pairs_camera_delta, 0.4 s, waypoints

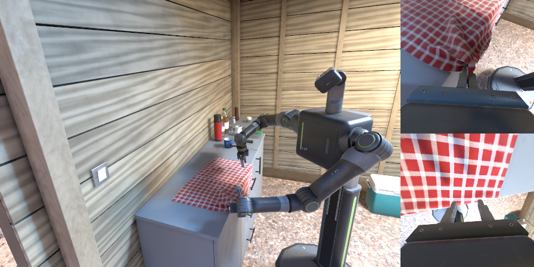R 317 217 1629, 22 87 44, 38 -49 79, 50. L 201 409 1217, -1 39 92, 100 -5 3, 2. Camera 830, -6 -94 -34

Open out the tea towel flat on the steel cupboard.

R: position x=-153 y=+19 z=-16 rotation rx=+1.9 ry=-5.6 rz=+11.6 | L: position x=-1 y=+1 z=-2 rotation rx=+0.1 ry=+0.1 rz=-0.1 grip=-2
